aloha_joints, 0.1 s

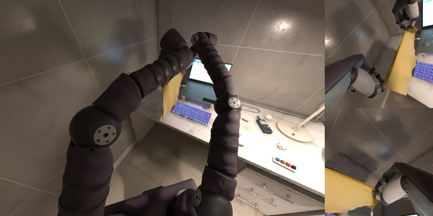R joints 30 48 83 43 -63 71 -26, 770 -351 352, 27 1 -96, 81 55 23, 0, tips 17 34 140, 15 50 141, 7 38 65, -9 36 57, -23 36 52. L joints -49 44 7 58 -50 80 69, 592 -172 353, 0 0 -100, -98 -18 0, 0, tips 14 -32 140, 15 -47 141, 7 -38 66, -9 -36 57, -23 -35 52. Torso joints 367. Camera 54 -24 668, 72 -19 -67, -26 -97 0
[-0.861, 0.765, 0.122, 1.020, -0.879, 1.394, 1.196, 0.00, 0.014, -0.032, 0.140, 0.015, -0.047, 0.141, 0.007, -0.038, 0.066, -0.009, -0.036, 0.057, -0.023, -0.035, 0.052, 0.522, 0.838, 1.454, 0.747, -1.094, 1.244, -0.459, 0.00, 0.017, 0.034, 0.140, 0.015, 0.050, 0.141, 0.007, 0.038, 0.065, -0.009, 0.036, 0.057, -0.023, 0.036, 0.052, 0.367]

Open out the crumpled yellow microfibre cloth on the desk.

[-0.861, 0.764, 0.123, 1.021, -0.879, 1.394, 1.196, 0.00, 0.016, -0.048, 0.135, 0.017, -0.034, 0.135, 0.007, -0.037, 0.066, -0.009, -0.035, 0.058, -0.023, -0.035, 0.052, 0.522, 0.838, 1.454, 0.745, -1.094, 1.245, -0.460, 0.00, 0.017, 0.049, 0.136, 0.017, 0.036, 0.135, 0.007, 0.038, 0.065, -0.009, 0.036, 0.058, -0.023, 0.036, 0.052, 0.367]
